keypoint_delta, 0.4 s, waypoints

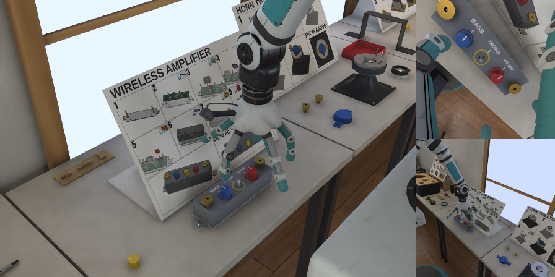R 95 591 754, 0 100 0, 73 0 68, 147, tips 0 -80 147, 109 -36 133, 48 67 147, -48 66 147, -113 -36 129. Base. Camera 1505, 0 58 81, 100 0 0

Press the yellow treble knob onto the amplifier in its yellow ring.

R473500470514500527489499474t500509500i503499496m490486500r510486500l501500500 B500500500
